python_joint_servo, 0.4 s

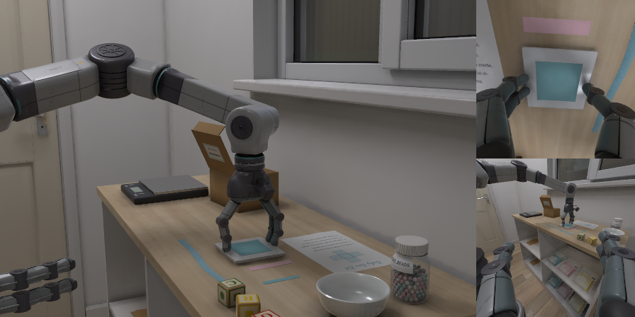R joints 25 37 -13 128 112 -61 38, 485 -46 152, 0 100 -7, 100 0 7, 126, tips 0 -75 146, 12 74 147, -12 74 147. L joints -43 117 36 79 -70 72 -129, 584 485 24, 0 0 -100, -70 -71 0, 83, tips 0 51 146, 12 -49 147, -12 -49 147. Torso joints 191. Camera 934 -486 388, -35 92 -19, 93 36 -1
right.servo_j([0.437, 0.650, -0.230, 2.236, 1.952, -1.072, 0.658])
right.gripper.move(0.126)
right.move_thumb(0.000, -0.075, 0.146)
right.move_index(0.012, 0.074, 0.147)
right.move_middle(-0.012, 0.074, 0.147)
left.servo_j([-0.754, 2.034, 0.620, 1.386, -1.228, 1.260, -2.256])
left.gripper.move(0.083)
left.move_thumb(0.000, 0.051, 0.146)
left.move_index(0.012, -0.049, 0.147)
left.move_middle(-0.012, -0.049, 0.147)
torso.move(0.191)

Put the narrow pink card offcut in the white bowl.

right.servo_j([0.436, 0.650, -0.230, 2.234, 1.952, -1.073, 0.656])
left.servo_j([-0.719, 1.979, 0.598, 1.412, -1.258, 1.272, -2.274])
left.gripper.move(0.068)
left.move_thumb(0.000, 0.031, 0.144)
left.move_index(0.012, -0.032, 0.146)
left.move_middle(-0.012, -0.033, 0.146)
